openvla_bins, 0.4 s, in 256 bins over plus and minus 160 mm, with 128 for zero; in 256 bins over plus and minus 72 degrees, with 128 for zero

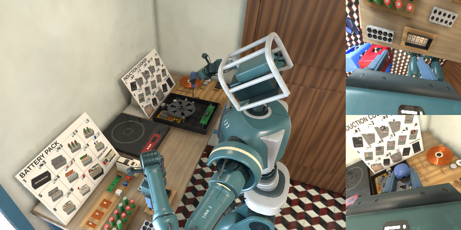R 121 -229 1555, -61 15 78, 63 -50 59, 32. L -66 312 1019, 4 77 64, 40 -60 69, 80. Base. Camera 1856, -4 -77 -64

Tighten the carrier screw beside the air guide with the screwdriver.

126 128 126 127 99 104 0 128 128 128 128 128 128 185 128 128 128
